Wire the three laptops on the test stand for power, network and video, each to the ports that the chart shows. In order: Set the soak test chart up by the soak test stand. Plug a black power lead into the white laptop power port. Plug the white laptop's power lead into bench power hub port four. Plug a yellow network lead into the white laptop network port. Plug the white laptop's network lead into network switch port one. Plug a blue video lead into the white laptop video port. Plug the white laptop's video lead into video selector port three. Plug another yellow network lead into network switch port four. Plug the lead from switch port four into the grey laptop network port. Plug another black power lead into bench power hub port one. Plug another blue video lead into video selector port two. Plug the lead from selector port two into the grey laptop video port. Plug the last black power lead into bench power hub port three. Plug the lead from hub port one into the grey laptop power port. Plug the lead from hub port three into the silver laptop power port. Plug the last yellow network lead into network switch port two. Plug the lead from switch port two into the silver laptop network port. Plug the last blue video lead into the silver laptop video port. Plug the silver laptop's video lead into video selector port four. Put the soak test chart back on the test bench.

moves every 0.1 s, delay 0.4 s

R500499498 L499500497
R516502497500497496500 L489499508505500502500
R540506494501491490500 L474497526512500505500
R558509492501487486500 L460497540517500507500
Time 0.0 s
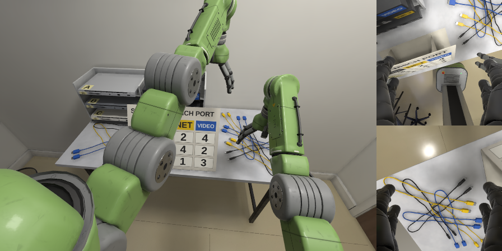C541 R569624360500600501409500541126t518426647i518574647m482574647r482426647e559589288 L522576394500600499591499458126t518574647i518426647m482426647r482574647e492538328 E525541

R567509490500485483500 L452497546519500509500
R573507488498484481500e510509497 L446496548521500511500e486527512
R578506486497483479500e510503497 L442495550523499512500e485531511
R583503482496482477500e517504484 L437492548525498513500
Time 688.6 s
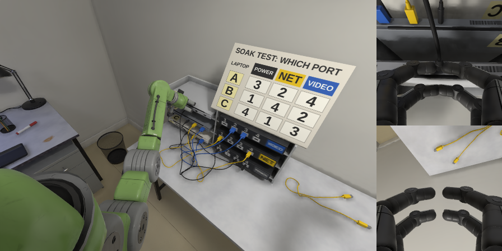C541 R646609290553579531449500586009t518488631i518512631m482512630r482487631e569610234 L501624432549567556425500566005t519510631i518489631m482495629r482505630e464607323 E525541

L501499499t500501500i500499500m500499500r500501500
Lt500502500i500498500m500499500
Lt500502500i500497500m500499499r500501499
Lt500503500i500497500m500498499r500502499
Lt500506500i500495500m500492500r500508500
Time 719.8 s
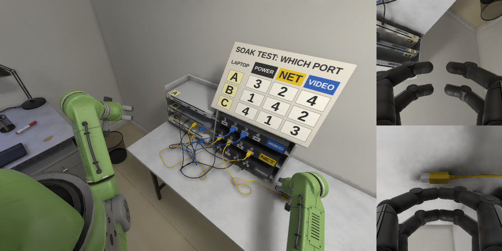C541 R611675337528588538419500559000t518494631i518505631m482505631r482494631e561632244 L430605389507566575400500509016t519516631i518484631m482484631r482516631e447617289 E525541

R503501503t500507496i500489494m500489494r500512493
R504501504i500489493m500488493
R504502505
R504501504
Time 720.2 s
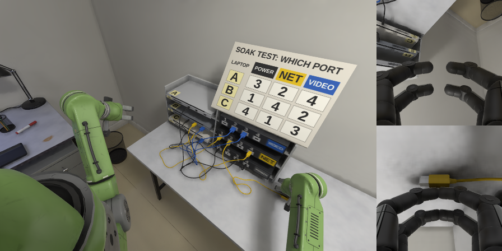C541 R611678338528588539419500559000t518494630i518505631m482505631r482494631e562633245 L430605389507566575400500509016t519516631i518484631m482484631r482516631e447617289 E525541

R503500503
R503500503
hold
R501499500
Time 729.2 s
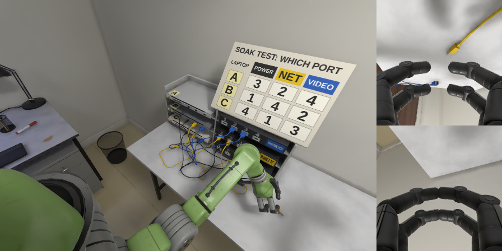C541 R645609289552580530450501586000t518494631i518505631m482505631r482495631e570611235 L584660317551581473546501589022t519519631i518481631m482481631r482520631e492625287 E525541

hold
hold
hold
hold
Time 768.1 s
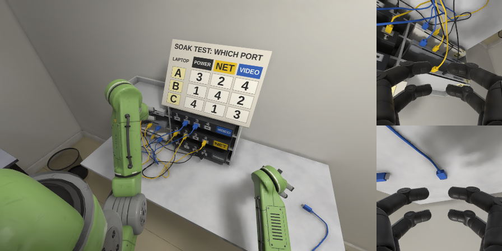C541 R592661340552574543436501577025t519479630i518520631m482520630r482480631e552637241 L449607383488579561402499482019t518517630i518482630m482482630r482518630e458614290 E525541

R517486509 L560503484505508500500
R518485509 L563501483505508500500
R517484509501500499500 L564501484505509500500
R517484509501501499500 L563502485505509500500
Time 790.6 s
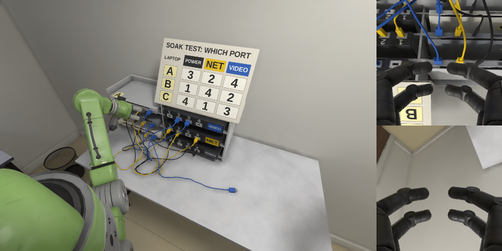C541 R648608290553578532449500586025t519479630i518520631m482520630r482480631e575615238 L441613402532567567410500544018t518517630i518483630m482484631r482517631e444614299 E525541

R453527523500506501500 L495494493500495500500
R451530524499506501500 L494495492500495500500
R450529524499506502500 L495495492501495500500
R450528525500506502500 L496495492501495500500
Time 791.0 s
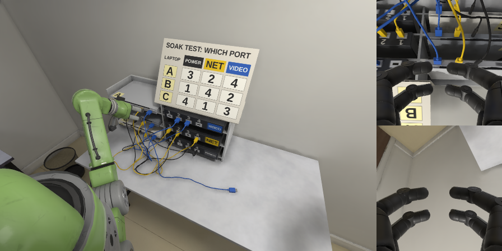C541 R641612293554579530451500587027t519479631i518522631m482522631r482478631e570618238 L440613401531567568409500542018t518517630i518483630m482484631r482517631e444614298 E525541

R450527526500506502500e485505504 L496495492500494500500
R451528527500506502500e487504508 L495495492500494500500
R452528526500506502500e488503510 L496495492500495500500
R452529525500506502500 L495494492500495500500
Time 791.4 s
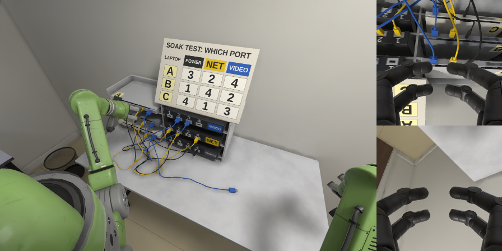C541 R621624304556580524460501592027t519479631i518522631m482522631r482478631e559623237 L437611398526566570406499535018t518517630i518483630m482484631r482517631e445615296 E525541

R451530525500505502500 L495494492500495500500
R451530526500505502500 L496495492500495500500
R450529526500506502500 L496495492500495500500
R450528526500506502500 L496495492500495500500
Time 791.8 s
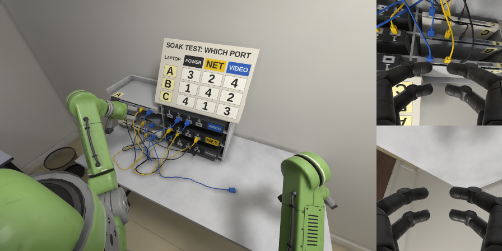C541 R602634314556580519468501595027t519479631i518522631m482522631r482478631e553625240 L435609396521566572404499528018t518517630i518483630m482484631r482517631e445615293 E525541

R450528525500506502500 L496495492500495500500
R449528525501506503500 L496495492500495500500
R451527524501505503500 L496494492500495500500
R456526522501505502500 L496494492500495500500
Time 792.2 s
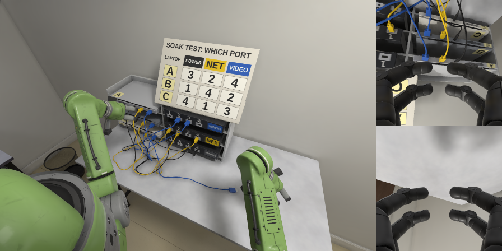C541 R578649327557581512478501597027t519479631i518522631m482522631r482478631e547623247 L433607393514566574402500520018t518517630i518483630m482484631r482517631e446616291 E525541

R467519516501504502500 L497496494
R478512509 L499498496500498500500
R490505504500501502500
R498501500 L501498497
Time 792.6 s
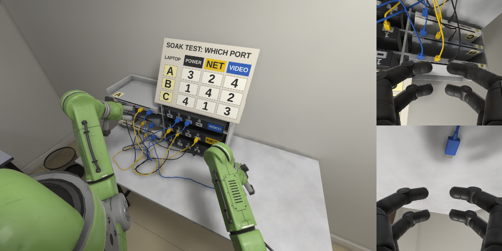C541 R556661337556582507487501599027t519479631i518522631m482522631r482478631e539619259 L431605390509566575401500512018t518517630i518483630m482484631r482517631e447616289 E525541

hold
R501500499501499501500
hold
hold
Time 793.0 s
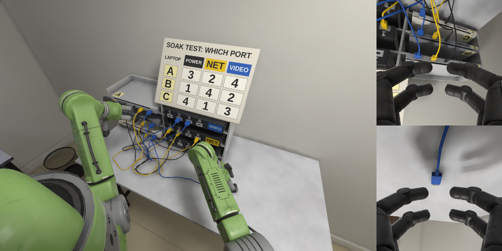C541 R546667342556583504491501600027t519479631i518522631m482522631r482478631e534617266 L430604388506566575400500508018t518517630i518483630m482484631r482517631e448616288 E525541

hold
hold
R502499498
L502498498
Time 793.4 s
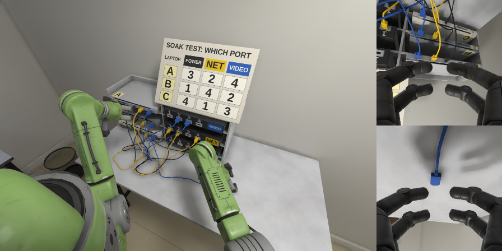C541 R546667343555583505491500600027t519479631i518522631m482522631r482478631e534617266 L429604388506566575400500508018t518517630i518483630m482484631r482517631e448616288 E525541

hold
R501499499
hold
hold
R503502498500502496500
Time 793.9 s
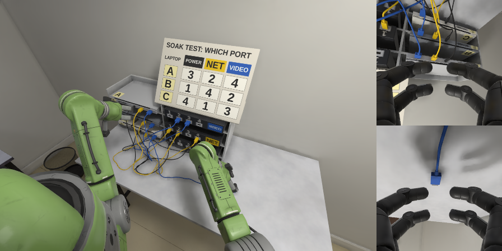C541 R546667342555583505491500600027t519479631i518522631m482522631r482478631e535617266 L430604388506566575400500508018t518517630i518483630m482484631r482517631e448616288 E525541

R505506498500504492500
R508512498501505487500
R510515498501507483500
R510517497500507483500
R509517497500506485500
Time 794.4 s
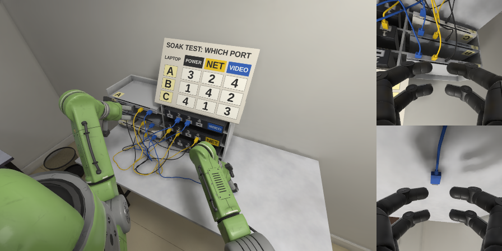C541 R547668342557582504492500600027t519479631i518522631m482522631r482478631e534617266 L430604388506566575400500508018t518517630i518483630m482484631r482517631e448616288 E525541

R506516497500503491500
R504513498500501496500
R502510498
R502507498
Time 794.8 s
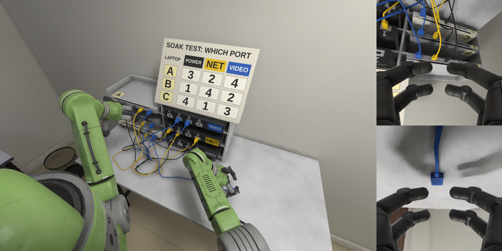C541 R550673342571570499501501600027t519479631i518522631m482522631r482478631e530617272 L430604388506566575400500508018t518517630i518483630m482484631r482517631e448616288 E525541

R501506498
hold
hold
R500505498500500500500t500503500i500498501m500497500r500503500
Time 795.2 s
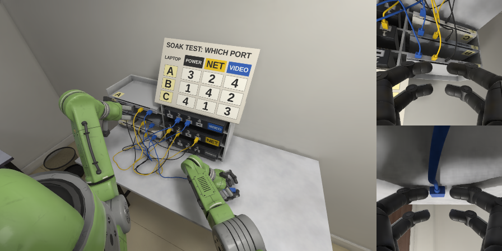C541 R553679341579560495506501600027t519478631i518521630m482522631r482478631e529616275 L430604388506566575400500508018t518517630i518483630m482484631r482517631e448616288 E525541

R499505498t500505500i500496500m500495500r500505499
hold
R499505497t500503501i500496501m500495500r500505500 L500499499
Rt500502501i500496501m500495500r500505500
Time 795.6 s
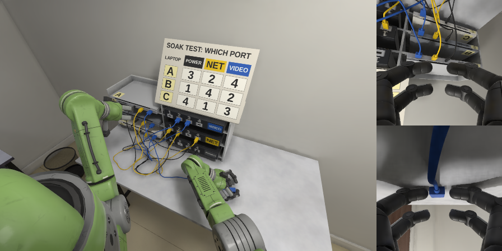C541 R553679342579561495505501600027t518478630i518521630m482522631r482478631e529616277 L430604389506566575400500508018t518517630i518483630m482484631r482517631e448616289 E525541

Rt500502500i500496500m500495500r500505500
Rt500503500i500495500m500495500r500505500
Rt500501500i500495500m500495500r500505500
Rt500499500i500500501m500495500r500505500
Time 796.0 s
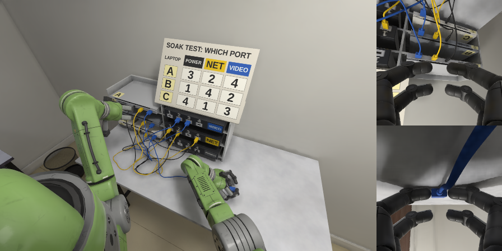C541 R553679342579561496505500600021t518482630i518519630m482518631r482482630e528616276 L430604389506566575400500508018t518517630i518483630m482484631r482517631e448616288 E525541

Rm500495500r500505500
Rm500495500r500505500
Rt500503500i500496499m500497498r500503498
Rt500508497i500488495m500490493r500509493
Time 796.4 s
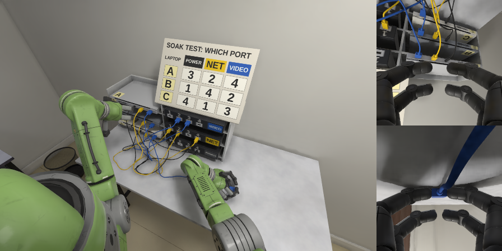C541 R553679342579561496505500600018t518484631i518517631m482511631r482489630e528616276 L430604388506566575400500508018t518517630i518483630m482484631r482517631e448616288 E525541

Rt500513494i500481490m500484488r500516488
R500502497t500513493i500481489m500483487r500517488
R500498497t500514493i500480489m500483488r500517488
R500493498
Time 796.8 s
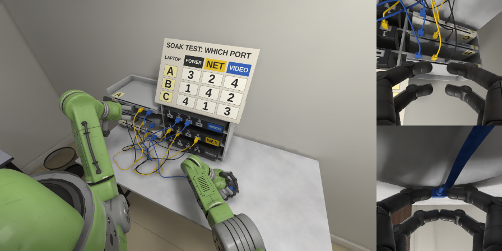C541 R553679342579561496505500600018t518483630i518517630m482507631r482493631e528616276 L430604388506566575400500508018t518517630i518483630m482484631r482517631e448616288 E525541

R501487498t501512493i500482490m500485490r500515490
R501483498t501508496i500487495m500490495r500510495e501500496
R501485498t500506497i500490496m500493496r500507497e501501497
R500490499
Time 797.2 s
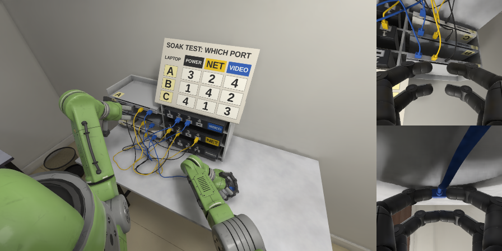C541 R553679342579561496505500600015t518485630i518516629m482505629r482495629e528616276 L430604388506566575400500508018t518517630i518483630m482484631r482517631e448616288 E525541

hold
hold
hold
R496495500500497500500t500508496i500488495m500491495r500509495
